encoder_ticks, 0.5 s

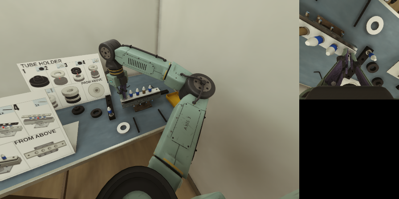R joints 53 104 -73 103 108 -103 -164, 692 5 121, 0 0 -100, -62 78 -1, 4. Torso joints 620. Base. Head -16 43. Camera 236 -23 495, 70 -20 -68, -28 -96 0
2652,3231,1221,3223,3273,874,180,4,620,0,0,2048,1865,2536

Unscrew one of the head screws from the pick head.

2652,3240,1214,3218,3284,881,212,19,620,0,0,2048,1865,2536
